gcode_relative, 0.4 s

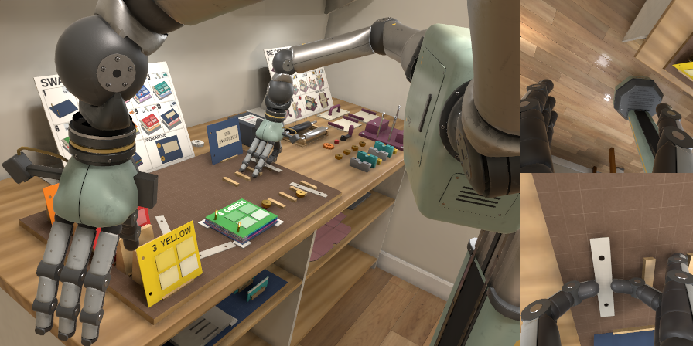R 418 -506 25, 3 6 -100, 45 89 7, 13, tips 0 -18 129, 23 85 142, 0 13 131, -23 85 142. L 494 402 269, 0 0 -100, 0 -100 0, 126, tips 0 76 145, 23 -74 147, 0 -74 147, -23 -74 147. Base. Camera 307 786 610, 9 -90 -43, -98 -16 14

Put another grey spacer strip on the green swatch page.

T1 G91 G1 X0.1 Y1.3 Z4.1 A0.0 B0.0 C0.0 S0.0
T1 M100 (thumb) 0.0 0.0 1.1
T1 M100 (index) 0.0 5.1 -3.3
T1 M100 (middle) 0.0 1.0 1.0
T1 M100 (ring) 0.0 5.0 -3.3
